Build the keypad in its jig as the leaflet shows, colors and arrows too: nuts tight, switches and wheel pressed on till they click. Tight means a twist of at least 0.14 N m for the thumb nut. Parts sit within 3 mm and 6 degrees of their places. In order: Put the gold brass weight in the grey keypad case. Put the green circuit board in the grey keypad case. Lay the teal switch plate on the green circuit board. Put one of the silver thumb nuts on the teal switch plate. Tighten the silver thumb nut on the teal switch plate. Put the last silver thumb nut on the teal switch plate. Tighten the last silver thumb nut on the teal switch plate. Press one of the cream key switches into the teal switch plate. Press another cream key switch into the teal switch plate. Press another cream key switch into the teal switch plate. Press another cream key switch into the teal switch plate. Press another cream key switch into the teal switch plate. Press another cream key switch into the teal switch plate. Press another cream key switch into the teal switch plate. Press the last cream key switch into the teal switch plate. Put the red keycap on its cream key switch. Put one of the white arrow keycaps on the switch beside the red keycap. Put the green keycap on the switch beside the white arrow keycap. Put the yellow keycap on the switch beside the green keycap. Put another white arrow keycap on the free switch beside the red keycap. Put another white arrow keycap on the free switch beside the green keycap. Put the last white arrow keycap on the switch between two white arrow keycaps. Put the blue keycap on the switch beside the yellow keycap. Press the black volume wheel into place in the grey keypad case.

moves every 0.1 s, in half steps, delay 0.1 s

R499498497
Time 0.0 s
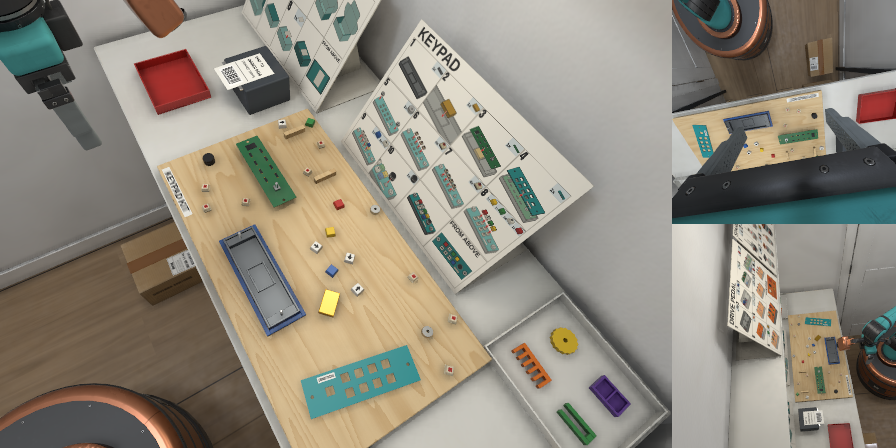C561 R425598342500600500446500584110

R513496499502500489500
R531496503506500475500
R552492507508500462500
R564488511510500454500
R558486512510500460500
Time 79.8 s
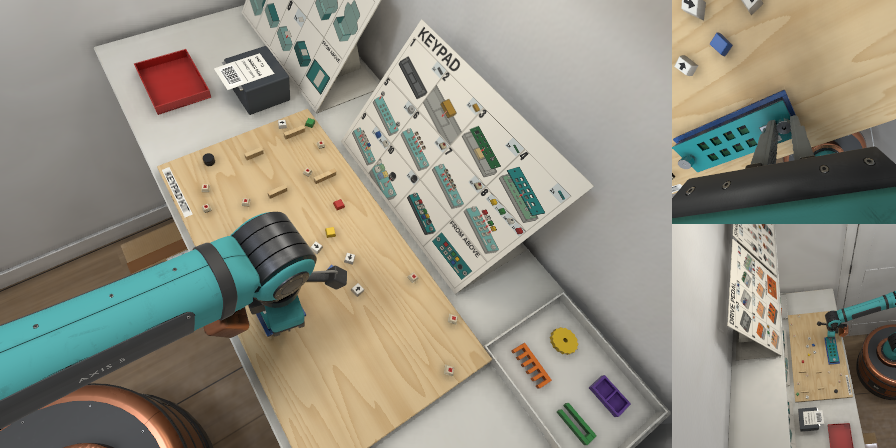C561 R487668300500600500534500406019

R499500497500546500500
R498500499500592500500
R498498499500630500500
R498498498500646500500
R498498498500652500500
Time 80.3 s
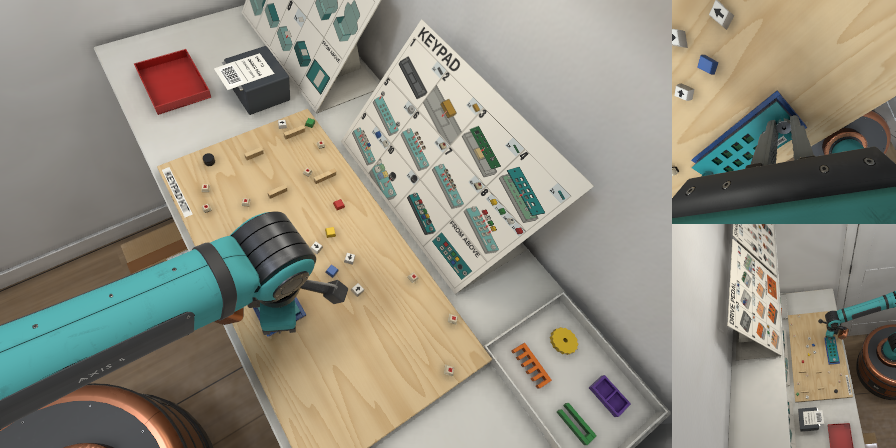C561 R487668300500600500490500401019

R498498498500654500500
R497498499500656500500
R497498499500656500500
R497498500500656500500
R497498501500656500500
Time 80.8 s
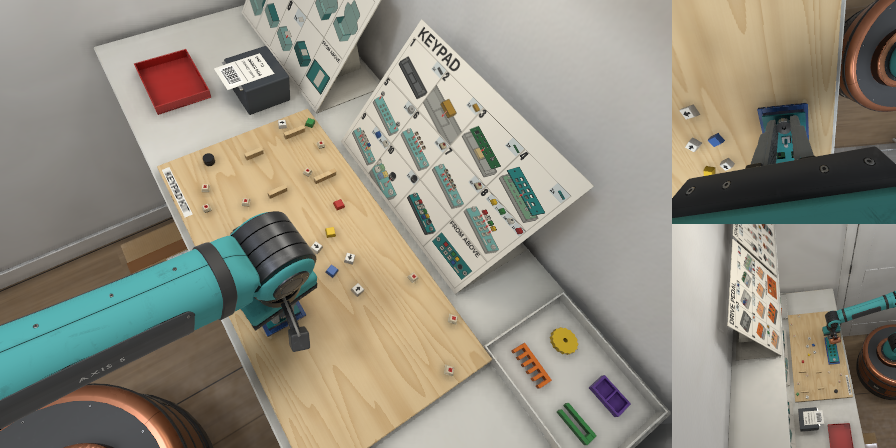C561 R487668300500600500410500457019

R498498499500656500500
R498498500502656500500
R498498498502654500500
R498498499500654500500
R497498499500654500500
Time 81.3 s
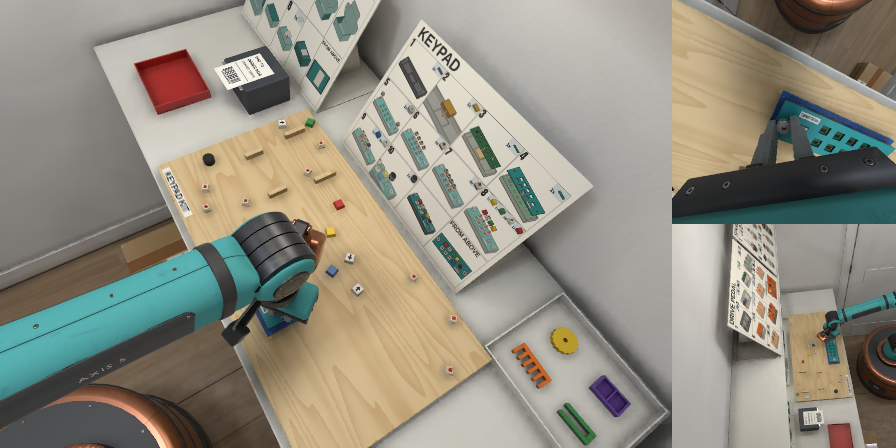C561 R487668300500600500417500555019

R497496500500656500500
R497496500500656500500
R497496501500656500500
R498496499500656500500
R498496500500656500500
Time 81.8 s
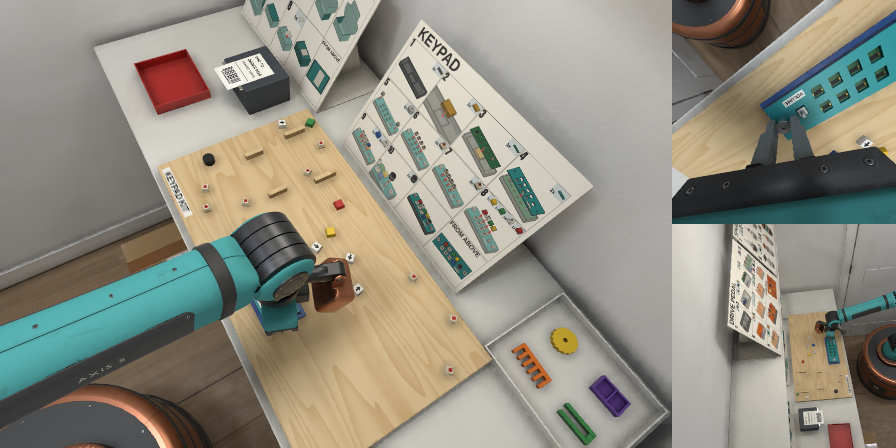C561 R487668300500600500515500599019

R498496500500656500500
R500496500500656500500
R498496501500656500500
R499496499500656500500
R498496499500654500500
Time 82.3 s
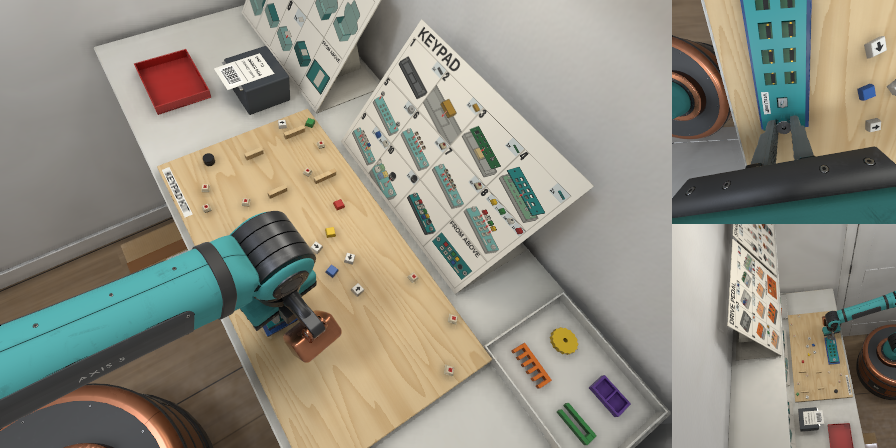C561 R487668300500600500588500547019

R498496499502654501500
R498496500502654500500
R498498498502648500500
R498498498500610500500
R499496498500566500500
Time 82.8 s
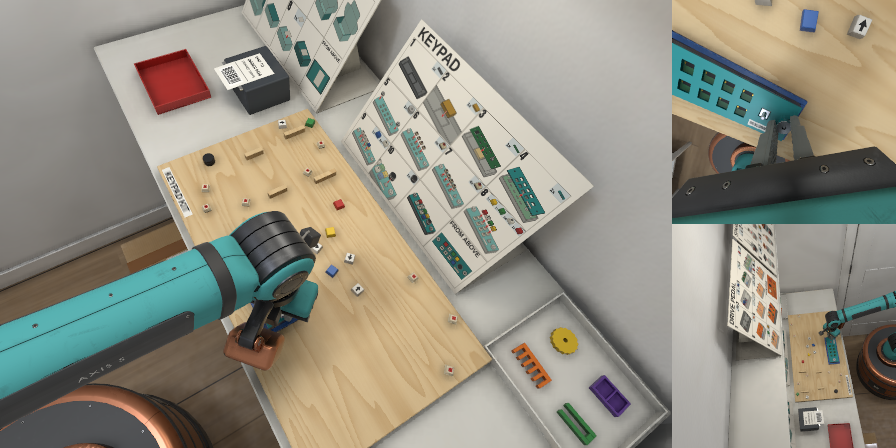C561 R487668300501600500587499451019

hold
hold
R499496498
hold
hold
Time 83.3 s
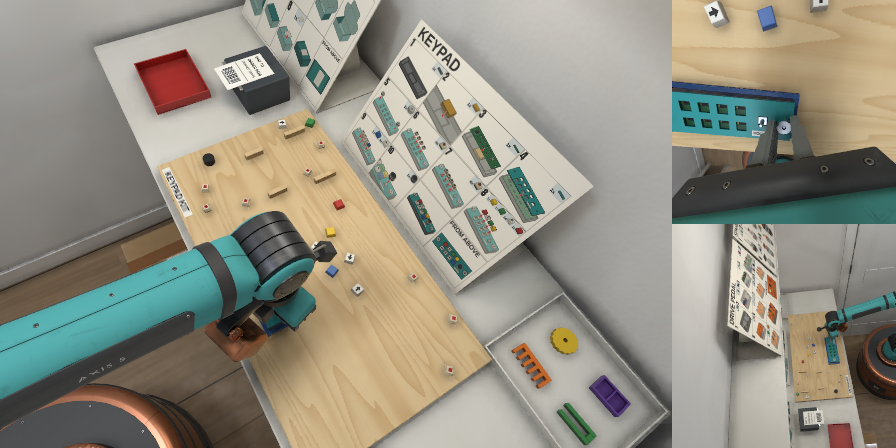C561 R487668300500600500576500434019

R499496498500500500514
R499496498500500500507
hold
hold
R499500498500492500500
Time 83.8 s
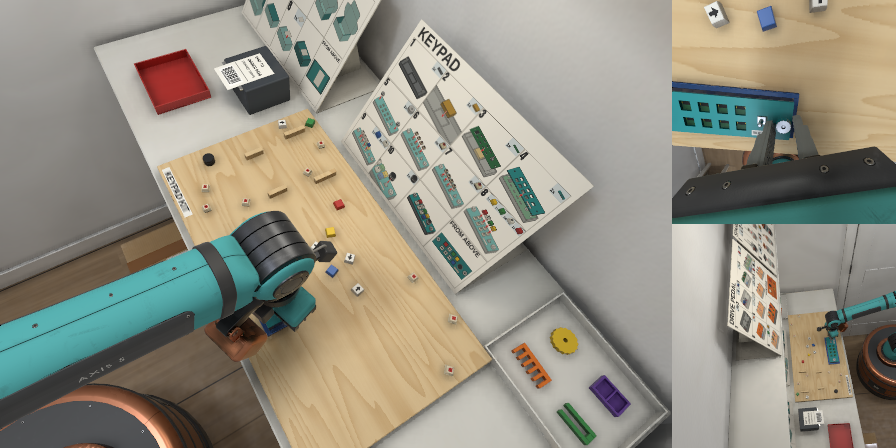C561 R487668300500600500576500434026

R499498498500454500500
R499498498500408500500
R497498500500372500500
R497498499500354500500
R498498501500348500500
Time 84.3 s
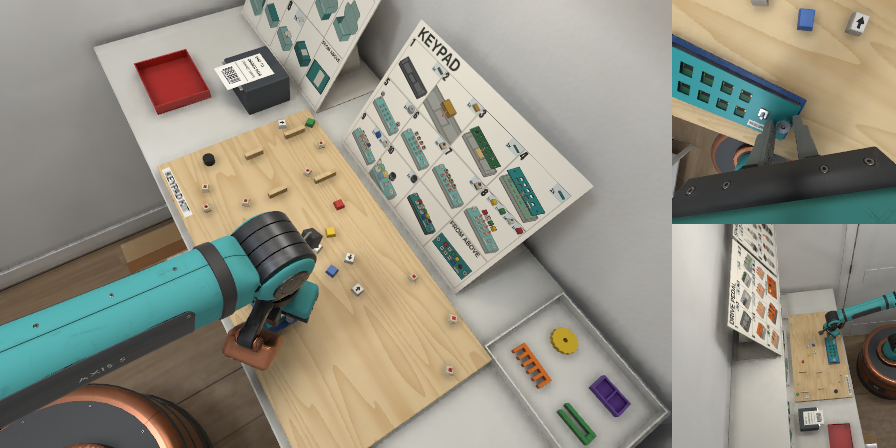C561 R487668300500600500600500494026

R498498498500344500500
R498498500500344498500
R498498499501342498500
R498498499501342498500
R498498499500342500500
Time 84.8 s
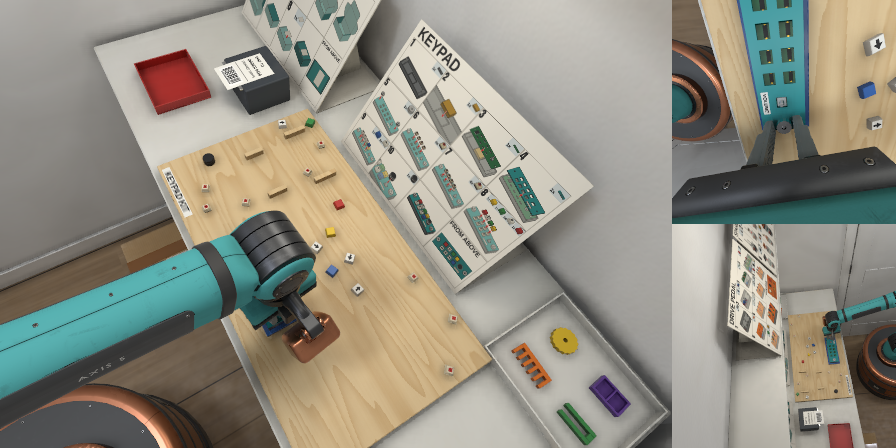C561 R487668300500600500564500577026

R499498498500344500500
R499498498500344500500
R500498500500344500500
R500496500500344500500
R500498500500344500500
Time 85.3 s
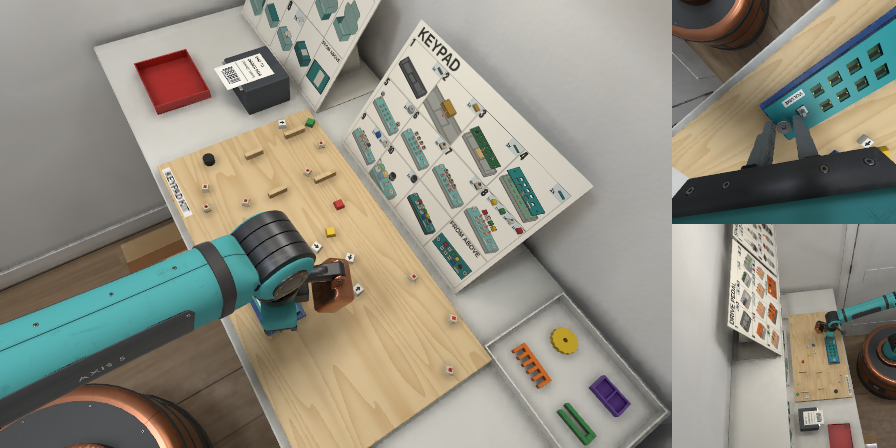C561 R487668300500600500466500594026

R501498498500342500500
R499498497500342500500
R500498497500342500500
R499496498500344500500
R500496500500344500500
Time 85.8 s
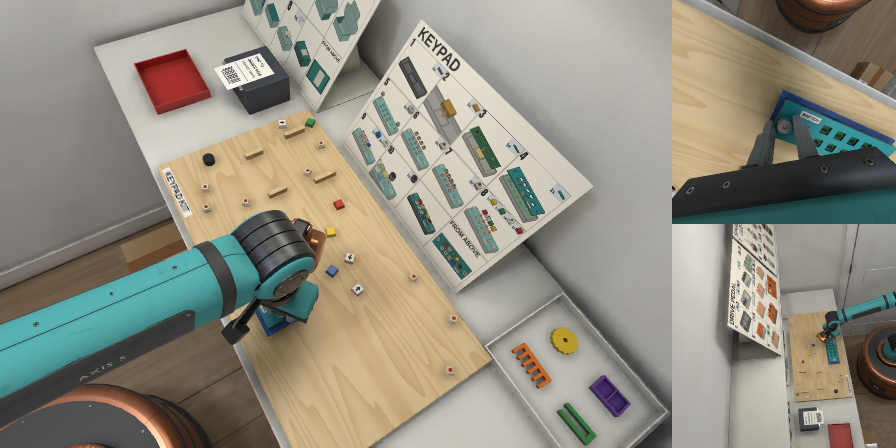C561 R487668300500600500400500508026

R500496500500344500500
R500498498500342500500
R499498498500342500500
R498500499500342500500
R498498499499344502500
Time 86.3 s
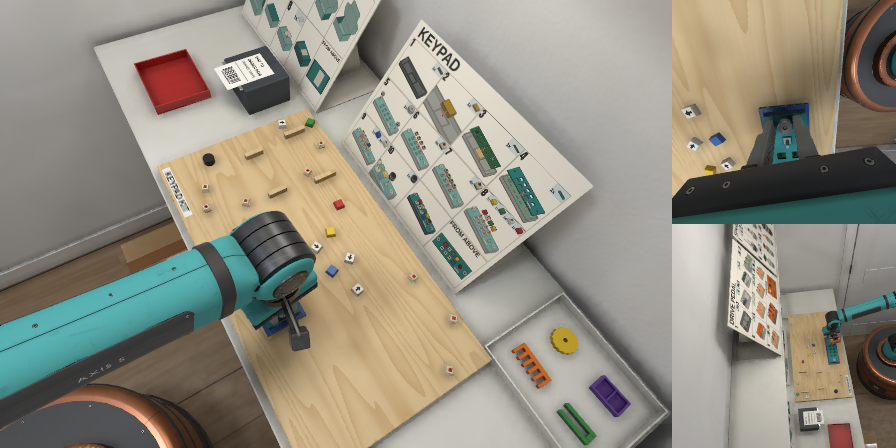C561 R487668300501600500435500424026

R499498498498352501500
R499498498500390500500
R498498499500434500500
hold
hold
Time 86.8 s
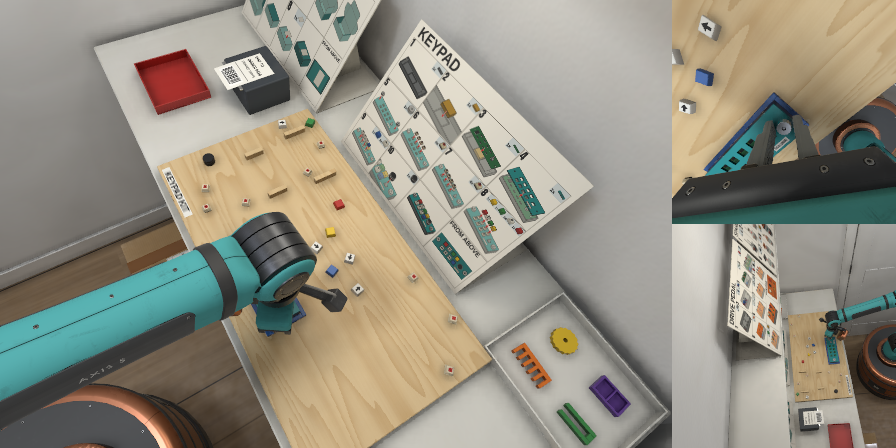C561 R487668300500600500498500400026

hold
hold
R500498498500500500474
hold
hold
hold
